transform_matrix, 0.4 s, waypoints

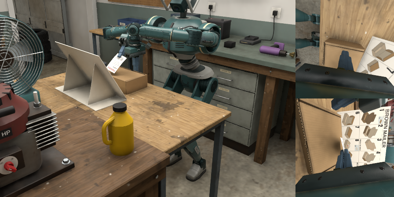R 488 -82 167, 77 24 -60, 57 18 80, 0. L 503 65 130, 0 0 -100, 100 0 0, 0. Base. Camera 1565 1236 637, -64 -65 -40, -71 70 -1
right matrix: -0.298 0.569 0.766 0.488 0.955 0.179 0.238 -0.082 -0.002 0.802 -0.597 0.167; gripper: 0.000
left matrix: 0.004 1.000 0.004 0.503 1.000 -0.004 0.000 0.065 0.000 0.004 -1.000 0.130; gripper: 0.000
base: 0.000 0.000 0.000

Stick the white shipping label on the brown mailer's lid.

right matrix: -0.300 0.568 0.766 0.471 0.954 0.180 0.240 -0.079 -0.001 0.803 -0.596 0.125
left matrix: -0.005 1.000 0.004 0.512 1.000 0.005 0.000 0.031 0.000 0.004 -1.000 0.129
